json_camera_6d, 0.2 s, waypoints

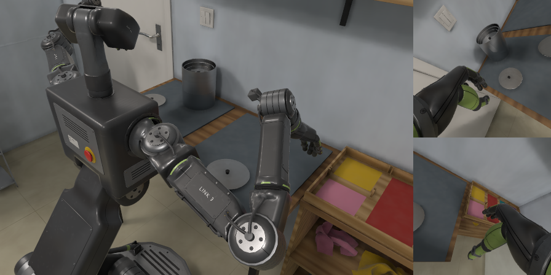R 233 48 862, -2 81 59, 85 -29 43, 96, tips 15 -12 123, 21 106 124, 4 106 125, -13 107 122, -28 104 102. L -398 -427 1486, -2 81 59, -98 11 -19, 19, tips 15 -29 124, 24 -64 125, 6 -64 126, -10 -40 66, -22 -39 59. Base. Camera 1611, 2 -81 -59
{"right": {"position": [0.233, 0.048, 0.862], "rotation": [-0.518, -0.513, 0.684, 0.855, -0.288, 0.432], "gripper": 0.096, "thumb": [0.015, -0.012, 0.123], "index": [0.021, 0.106, 0.124], "middle": [0.004, 0.106, 0.125], "ring": [-0.013, 0.107, 0.122], "little": [-0.028, 0.104, 0.102]}, "left": {"position": [-0.398, -0.427, 1.486], "rotation": [0.214, 0.578, -0.787, -0.977, 0.109, -0.186], "gripper": 0.019, "thumb": [0.015, -0.029, 0.124], "index": [0.024, -0.064, 0.125], "middle": [0.006, -0.064, 0.126], "ring": [-0.010, -0.040, 0.066], "little": [-0.022, -0.039, 0.059]}, "base": [0.000, 0.000, 0.000]}

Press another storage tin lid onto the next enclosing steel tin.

{"right": {"position": [0.233, 0.048, 0.862], "rotation": [-0.518, -0.513, 0.684, 0.855, -0.288, 0.432], "gripper": 0.096, "thumb": [0.015, -0.012, 0.123], "index": [0.021, 0.106, 0.124], "middle": [0.004, 0.106, 0.125], "ring": [-0.013, 0.107, 0.122], "little": [-0.028, 0.104, 0.102]}, "left": {"position": [-0.398, -0.427, 1.486], "rotation": [0.214, 0.580, -0.786, -0.977, 0.108, -0.186], "gripper": 0.019, "thumb": [0.015, -0.030, 0.124], "index": [0.024, -0.064, 0.126], "middle": [0.006, -0.064, 0.126], "ring": [-0.010, -0.040, 0.066], "little": [-0.021, -0.039, 0.059]}, "base": [0.000, 0.000, 0.000]}
